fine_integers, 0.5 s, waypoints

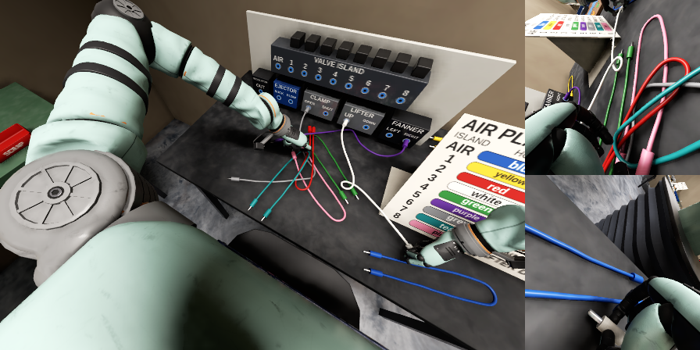R 330 -256 11, 20 18 -96, -86 50 -9, 2, tips 14 29 90, 15 48 92, 5 38 53. L 466 136 49, 26 2 -97, -24 97 -5, 13, tips 14 -21 90, 14 -58 91, 5 -36 63. Base. Head 30 56. Camera 102 35 533, 40 28 -87, 50 -87 -5
33046,-25557,1115,-14540,24785,727,179,1410,2862,8998,1526,4818,9191,527,3783,5293,46648,13646,4906,-3514,28606,-206,1340,1411,-2095,9050,1428,-5767,9114,501,-3623,6251,0,0,0,5220,9772

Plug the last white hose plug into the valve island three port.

33043,-25523,1141,-14542,24780,718,0,1671,4461,8174,1841,3305,8165,528,3789,5290,47879,17076,6763,-8693,27465,402,1321,1414,-2065,9031,1438,-5809,9115,510,-3634,6222,0,3,1,5218,9772
